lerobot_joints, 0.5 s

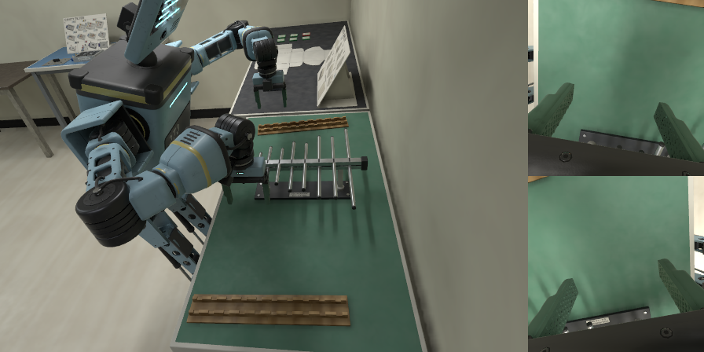R joints 118 66 -94 124 98 -93 -32, 381 -301 212, 0 0 -100, -100 0 0, 90. L joints 115 56 -91 124 97 -92 -22, 386 237 212, 1 -1 -100, 100 0 1, 90. Torso joints 479. Base. Camera 581 -953 808, -17 77 -61, 98 12 -12
{"right_j1.pos": 118.1, "right_j2.pos": 66.2, "right_j3.pos": -94.3, "right_j4.pos": 123.8, "right_j5.pos": 97.7, "right_j6.pos": -92.9, "right_j7.pos": -32.2, "right_grip.pos": 82, "left_j1.pos": 115.4, "left_j2.pos": 56.2, "left_j3.pos": -91.1, "left_j4.pos": 124.2, "left_j5.pos": 97.1, "left_j6.pos": -91.9, "left_j7.pos": -22.2, "left_grip.pos": 82, "t1.pos": 479.4, "forward.pos": 0.0, "left.pos": 0.0, "turn_left.pos": 0.0}

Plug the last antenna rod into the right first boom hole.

{"done": true}
